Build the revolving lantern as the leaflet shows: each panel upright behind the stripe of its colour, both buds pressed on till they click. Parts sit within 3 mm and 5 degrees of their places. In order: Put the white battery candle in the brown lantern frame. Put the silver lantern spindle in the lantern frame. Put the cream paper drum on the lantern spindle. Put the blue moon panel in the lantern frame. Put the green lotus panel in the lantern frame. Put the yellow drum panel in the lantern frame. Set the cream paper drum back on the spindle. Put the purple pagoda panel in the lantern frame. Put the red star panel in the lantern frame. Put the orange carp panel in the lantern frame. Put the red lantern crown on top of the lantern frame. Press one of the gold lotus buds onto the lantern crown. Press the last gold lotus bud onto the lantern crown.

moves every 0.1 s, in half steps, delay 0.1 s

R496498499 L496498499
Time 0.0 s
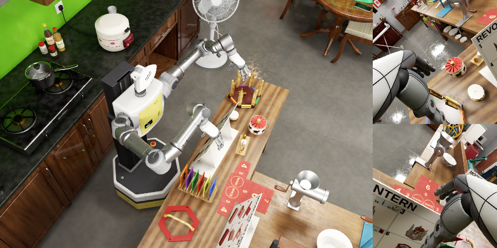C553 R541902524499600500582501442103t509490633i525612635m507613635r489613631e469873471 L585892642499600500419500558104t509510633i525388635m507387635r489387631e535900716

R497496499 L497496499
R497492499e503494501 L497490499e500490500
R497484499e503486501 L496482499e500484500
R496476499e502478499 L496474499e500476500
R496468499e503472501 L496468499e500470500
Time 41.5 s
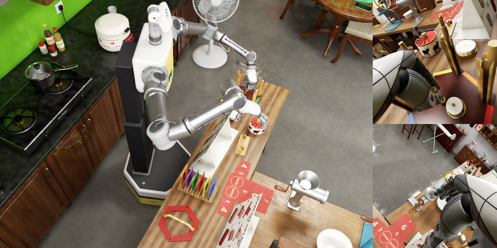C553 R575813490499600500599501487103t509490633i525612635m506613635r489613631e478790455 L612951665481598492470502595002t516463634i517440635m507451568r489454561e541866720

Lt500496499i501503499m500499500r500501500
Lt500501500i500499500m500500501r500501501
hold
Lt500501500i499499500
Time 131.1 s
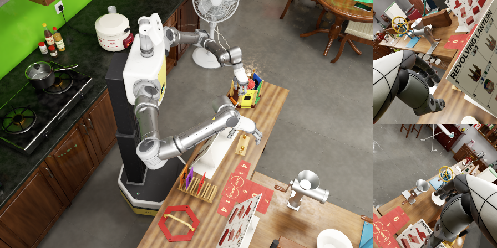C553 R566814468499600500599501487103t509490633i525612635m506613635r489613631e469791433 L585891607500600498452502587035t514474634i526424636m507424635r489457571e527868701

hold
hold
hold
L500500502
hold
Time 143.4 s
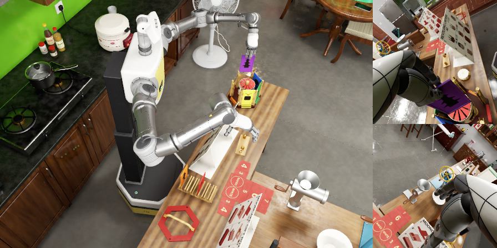C553 R565813474499600499599501487103t509490633i525612635m506613635r489613631e467791437 L607882678499600495502505600000t517457634i526441636m507441635r489453560e526841720

Lt499484494 B514524500
Lt499484494 B509515500
Lt499484494m499508496
Lt499484494
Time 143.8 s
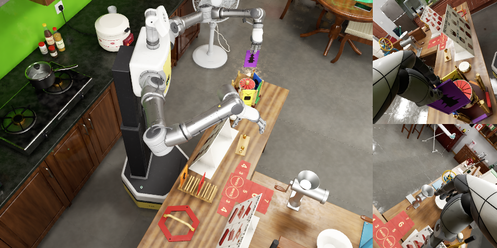C553 R573813483499600499599501487103t509490633i525612635m506613635r489613631e474790447 L615882688499600495502505600000t517457634i526441636m507441635r489453560e534841730

Lt499484494
L496496497t499484494m499507496
Lt499484494
Lt499484494
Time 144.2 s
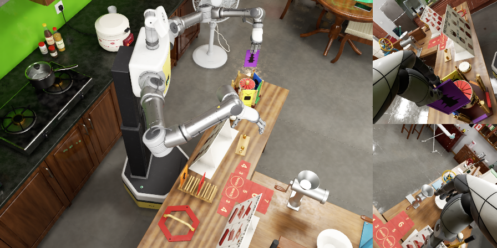C553 R572813482499600500599501487103t509490633i525612635m506613635r489613631e475791447 L615881687499600496502504600000t517457634i526441636m507441635r489453560e534841730

Lt499484494
Lt499484494
Lt499484494m500507497
Lt499484494
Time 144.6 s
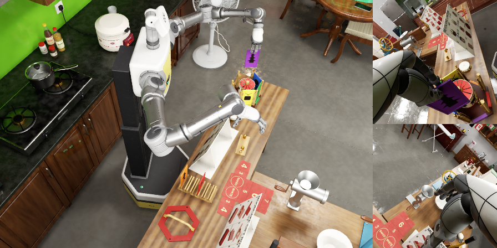C553 R573813483499600499599501487103t509490633i525612635m506613635r489613631e475791447 L615882687499600495502505600000t517457634i526441636m506441635r489453560e534841730

Lt499484494
L492490499500500502500t498484494
L480474495499500504500t498484494
L478486495497502506500t498484494
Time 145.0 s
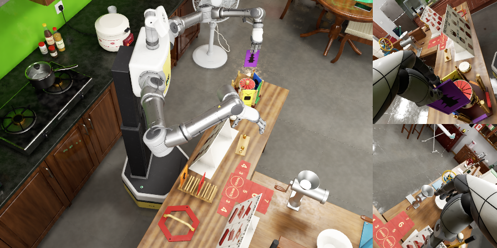C553 R572813483499600500599501487103t509490633i525612635m506613635r489613631e475791447 L614881687499600495502505600000t517457634i526441636m507441635r489453560e534841730

L484520498t498484494
L492542499t498484494
L498540500t498484494
L498526500t498484494
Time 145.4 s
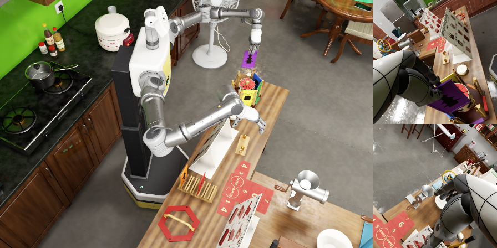C553 R572813483499600500599501487103t509490633i525612635m506613635r489613631e475791447 L612883686496600494502506600000t517457634i526441636m507441635r489453560e533842730

L498512500t498484494i498509496
Lt498484494
Lt498484494
Lt498484494
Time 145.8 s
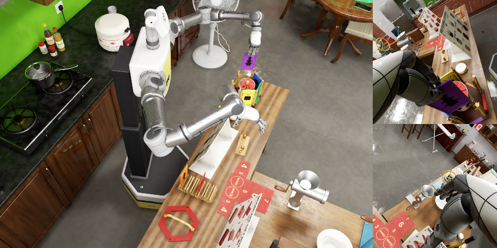C553 R573813483499600500599501487103t509490633i525612635m506613635r489613631e475791447 L612887686496600494502506600000t517457634i526441636m507441635r489453560e532844730

Lt498484494
Lt498484494
L496496497t498484494
Lt498484494
Lt498484494
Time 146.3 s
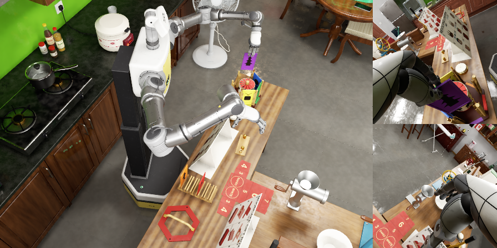C553 R573813483499600500599501487103t509490633i525612635m506613635r489613631e475791447 L612887686496600494502506600000t517457634i526441636m507441635r489453560e532844730

Lt498484494
Lt498484494
Lt498484494
L495498503501498496500t498484494
L494500503499496492500t498484494
L494504503t498484494
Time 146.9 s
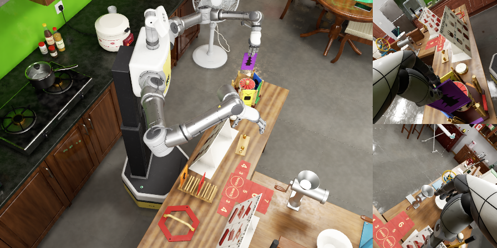C553 R573813483499600500599501487103t509490633i525612635m506613635r489613631e475791447 L612887686497600494502506600000t517457634i526441636m507441635r489453560e532844730

L494508501t498484494
L496510501t497484494
L498512502t497484494
L498512502t497484494
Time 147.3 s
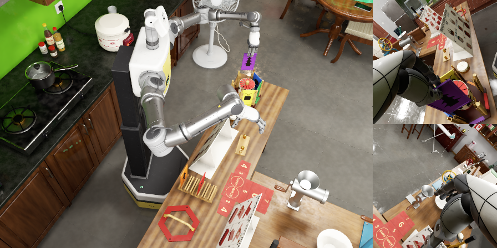C553 R572813483499600500599501487103t509490633i525612635m506613635r489613631e475791447 L611888686500600494501506600000t517457634i526441636m507441635r489453560e530845732

L498510502t497484494
L496510499t497484494
L496510499t497484494
L498510500t497484494
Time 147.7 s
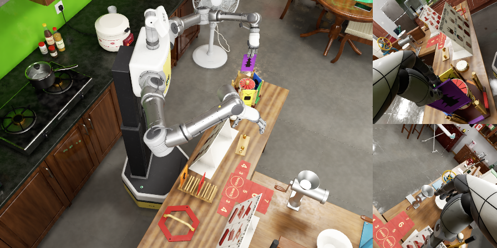C553 R573813483499600500599501487103t509490633i525612635m506613635r489613631e475791447 L611891687500600494501506600000t517457634i526441636m507441635r489453560e529846731

L498510502t497484494
L498510502t497484494
L498510502t497484494
L498510502t497484494
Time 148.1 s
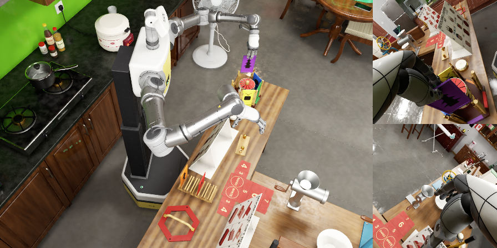C553 R572813483499600500599501487103t509490633i525612635m506613635r489613631e475791447 L611894687500600494501506600000t517457634i526441636m507441635r489453560e529848731

L495510503t497484494
L495508505t497484494
L497508506t497484494
L497508506t497484494
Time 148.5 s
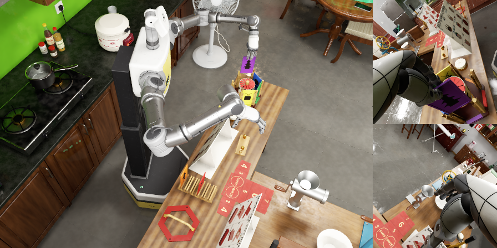C553 R572813483499600500599501487103t509490633i525612635m506613635r489613631e475791447 L611896687500600494501506600000t517457634i526441636m507441635r489453560e529849731

L495510503t497484494
L496510501t497484494
L498510500t497484494
L498508498t497484494
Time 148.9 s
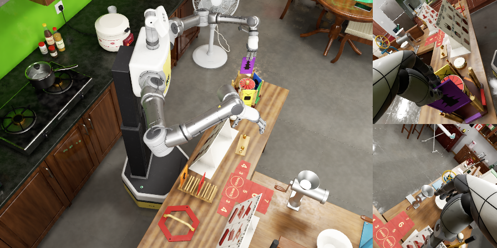C553 R572813483499600500599501487103t509490633i525612635m506613635r489613631e475791447 L611898688500600494501506600000t517457634i526441636m507441635r489453560e529850730

L498508498t497484494
L498508500t497484494
L498506500t497484494
Lt497484494
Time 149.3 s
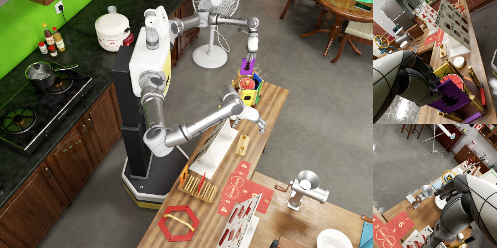C553 R572813483499600500599501487103t509490633i525612635m506613635r489613631e475791447 L611901688500600494501506600000t517457634i526441636m507441635r489453560e529851730

Lt497484494
Lt496485494m499508496
L496502499t496485494i499508497
L498526500t496484494
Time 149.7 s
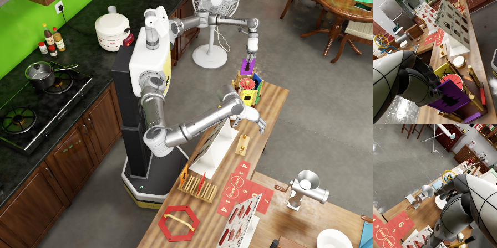C553 R572813483499600500599501487103t509490633i525612635m506613635r489613631e475791447 L611901688500600494501506600000t517457634i526441636m506441635r489453560e529851730

L498556498502500498500t496484494m500507496
L498582498t496484494
L496592497t496484494e503538478
L498590500t496484494e505534477
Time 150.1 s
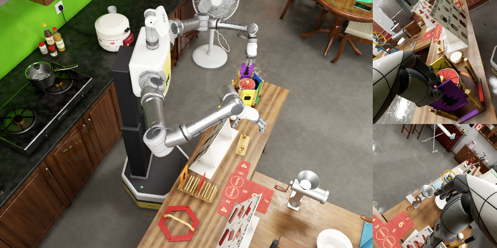C553 R572813483499600500599501487103t509490633i525612635m506613635r489613631e475791447 L611914688500600495501505600000t517458634i527442636m507441635r489453560e529856727

L498578500t496484494e508532473
L498558500t496484494
L498542502t496484494
L498522502t496484494
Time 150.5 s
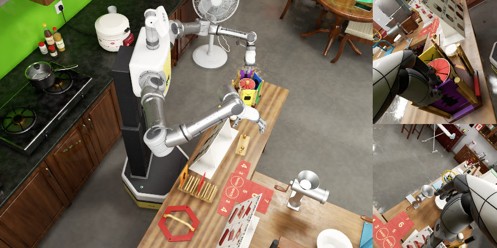C553 R573813483499600500599501487103t509490633i525612635m506613635r489613631e475791447 L611929687500600494501506600000t517458634i527442636m507441635r489453560e530862723

L498506502500498498500t496484494
Lt496484494
Lt496484494m499507497
Lt497488496i498506498m499505498
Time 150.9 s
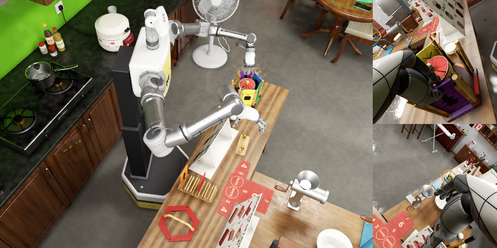C553 R572813483499600500599501487103t509490633i525612635m506613635r489613631e475791447 L611931688501600495500505600000t517457634i527441636m507441635r489453560e530864722

Lt499496499i499502499m500502499
Lt500501500i500499500m501500500
Lm501499500
Lt500501500
Li500499500m500499500
Lt500503499i500497499m499497499
Lt499505499i500494499m499494499r500501503
Lt499505500i499495500m500495500r500503506
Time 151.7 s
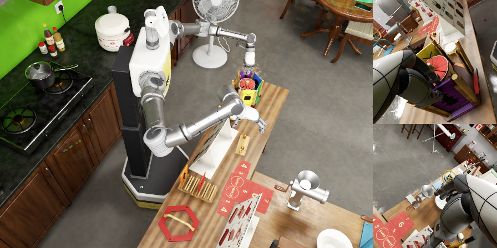C553 R572813483499600500599501487103t509490633i525612635m506613635r489613631e475791447 L611931688501600495500505600005t517460634i527439636m507438635r489453560e530864722

Lm500498501r500503507
L498494500i499500500r500502507
L498476500
L498452500r500500503
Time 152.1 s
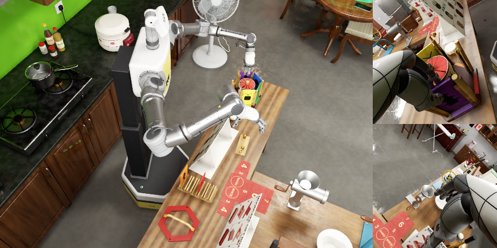C553 R572813483499600500599501487103t509490633i525612635m506613635r489613631e475791447 L611931688501600495500505600015t516465634i526434635m507434636r489457568e530864722

L497426492500498500500
L493412475500494500500
L485418445500484500500
L479436420500476502500
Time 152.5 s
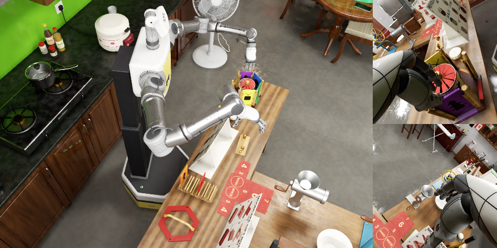C553 R572813483499600500599501487103t509490633i525612635m506613635r489613631e475791447 L611918685501600495498505600015t516465634i526434635m506434636r489457571e528859727

L477454404500470502500
L478462396500468502500
L479468392500468502500
L479466390498468500500
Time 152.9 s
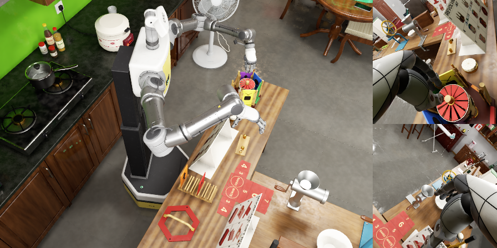C553 R572813483499600500599501487103t509490633i525612635m506613635r489613631e475791447 L607907667501600497478503598015t516465634i526434635m506434636r489457571e524858729

L475468391498468500500
L473468391500466500500
L472470393500466500500
L474472393500468500500
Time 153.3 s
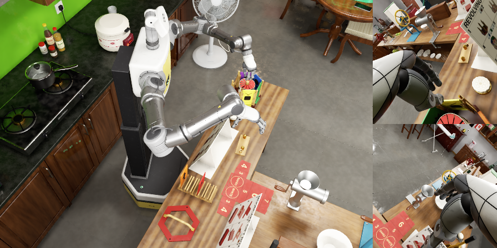C553 R572813483499600500599501487103t509490633i525612635m506613635r489613631e475791447 L603900644501600497456503590015t516465634i526434635m506434636r489457571e527862725

L478472396500468500500
L480472398500468500500
L481472404500470500500
L481476417500474500500
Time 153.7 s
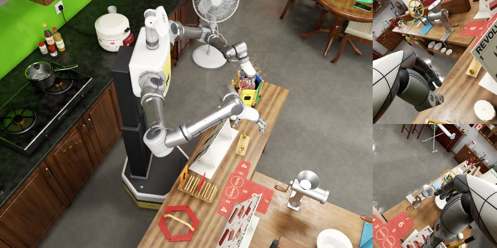C553 R572814483499600500599501487103t509490633i525612635m506613635r489613631e475791447 L599895623501600498436502577015t516465634i526434635m506434636r489457571e534871712

L487486450500484500500
hold
hold
hold
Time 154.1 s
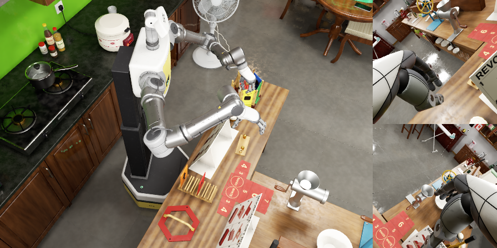C553 R572814482499600500599501487103t509490633i525612635m506613635r489613631e475791447 L596892610501600498427502568015t516465634i526434635m506434636r489457571e539875702

L497498504
hold
B497495498
B493486495
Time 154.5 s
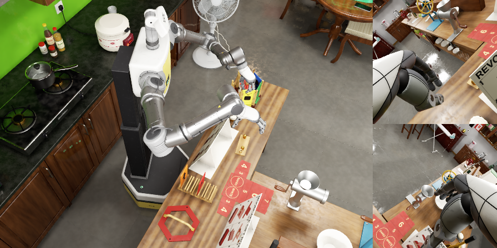C553 R572813483499600500599501487103t509490633i525612635m506613635r489613631e475791447 L596892611501600498427502568015t516465634i526434635m506434636r489457571e539875702

B488475492
B483465489
B477457485
B474450483
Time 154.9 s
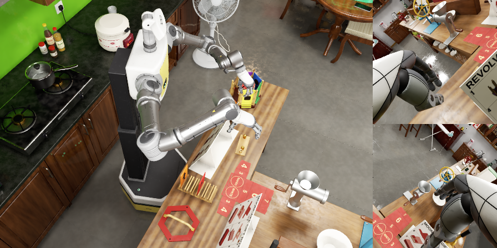C553 R565813473499600499599501485103t509490633i525612635m506613635r489613631e465791438 L591892600500600498429502570015t516465634i526434635m506434636r489457571e536875691

B471444481
B469441480
L500500502 B468439479
B468439479
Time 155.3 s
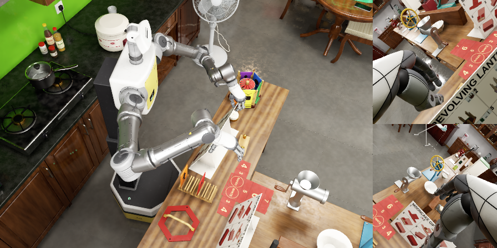C553 R542814445499600500598501480103t509490633i525612635m506613635r489613631e442791417 L576892571501600498432502574015t516465634i526434635m506434636r489457571e525875666

B469441479
B471445480
B474450483
B478457486
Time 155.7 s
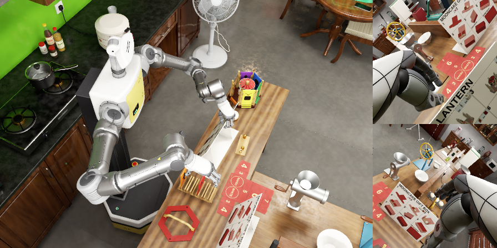C553 R516814416499600500597501474103t509490633i525612635m506613635r489613631e415791395 L557892541501600499437502578015t516465634i526434635m506434636r489457571e513875639

B483466488
B488476491
B493486495
hold
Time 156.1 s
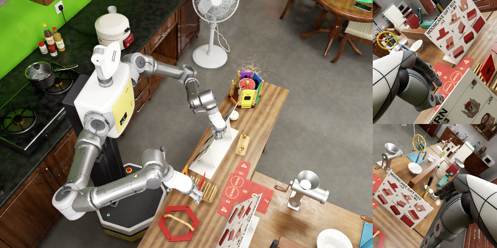C553 R500814400499600500596501470103t509490633i525612635m506613635r489613631e399791383 L545892523501600499440501580015t516465634i526434635m506434636r489457571e505874623

hold
hold
hold
hold
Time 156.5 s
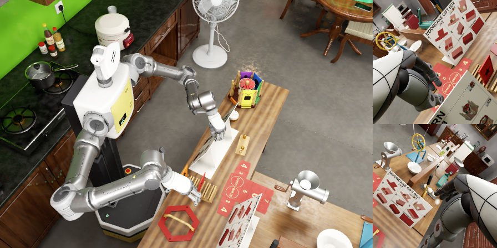C553 R500813400499600500595501470103t509490633i525612635m506613635r489613631e398791382 L545892523500600498440502580015t516465634i526434635m506434636r489457571e504874622

L485496473500492500500
R496498502 L476498445500482500500
L467498423502474500500
L463500415502470500500
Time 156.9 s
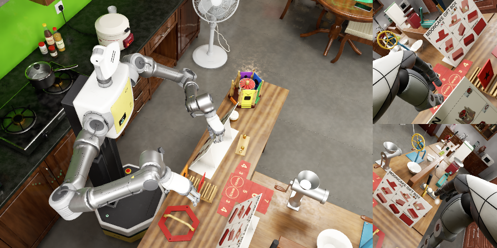C553 R499813400499600500595501470103t509490633i525612635m506613635r489613631e397791382 L543892517500600498435502576015t516465634i526434635m506434636r489457571e505877616

L459510413500470500500
L459524415500472500500
L463544423500474500500
L470562431502478500500
